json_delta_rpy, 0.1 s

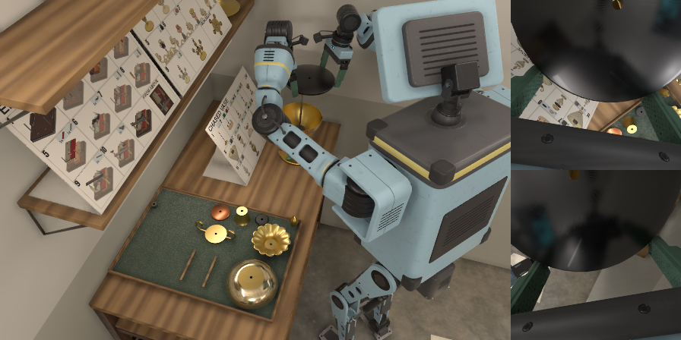R 510 -57 401, 4 18 -98, 97 -22 0, 110. L 545 98 400, -5 -19 -98, -97 22 0, 110. Base. Camera -424 819 1274, 58 -35 -74, -52 -85 -1

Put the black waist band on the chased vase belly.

{"right": {"position": {"x": 5.2, "y": -0.5, "z": -2.5}}, "left": {"position": {"x": 5.2, "y": -0.5, "z": -2.6}, "grip": 0.99}}
